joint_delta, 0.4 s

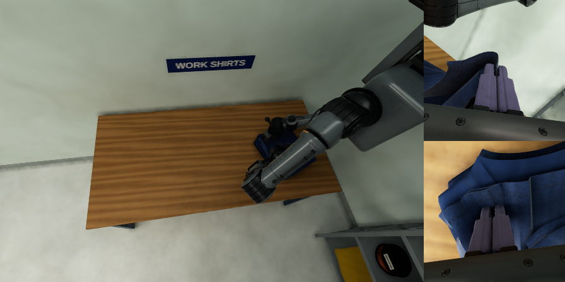R joints 4 -5 -56 60 0 -68 -123, 264 70 75, 0 -2 -100, -1 -100 2, 6. L joints -13 58 -63 98 -20 51 -166, 87 120 285, 3 -100 -1, -94 -3 35, 5. Torso joints 742. Base. Camera -28 792 1271, 35 -28 -89, -50 -86 8

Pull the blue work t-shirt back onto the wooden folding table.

R509477492464503514507502 L499502500501501501500501 B500500500
